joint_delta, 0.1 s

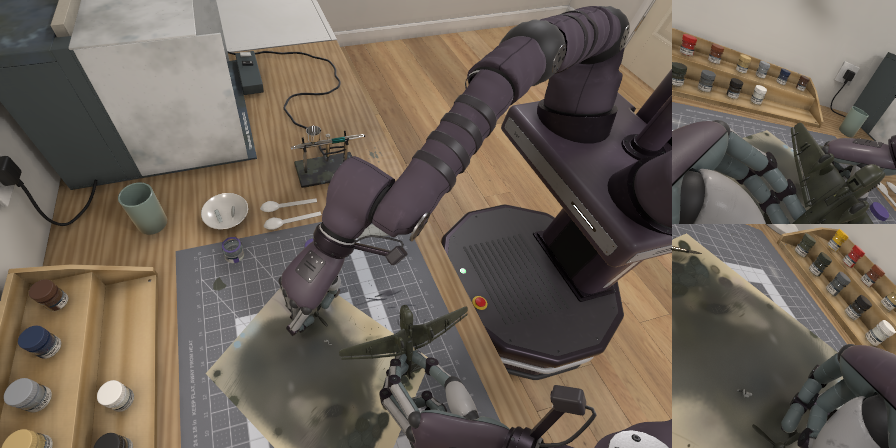R joints -31 79 -4 41 -16 33 4, 774 185 4, 1 1 -100, 83 56 1, 9, tips 16 24 122, 16 61 123, 6 35 80, -9 33 70, -22 32 63. L joints 62 53 63 77 1 44 -12, 677 326 104, 0 -87 -50, -100 0 0, 5, tips 15 -32 141, 21 -52 141, 3 -51 141, -9 -32 70, -22 -32 63. Torso joints 405. Camera 827 453 634, -17 -57 -80, -97 26 2

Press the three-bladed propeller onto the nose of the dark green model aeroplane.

R501502498505501493501501t500500500i500500500m500500500r500500500l500500500 L500500500500500500500495t500489497i499507497m500504498r500500500l500500500
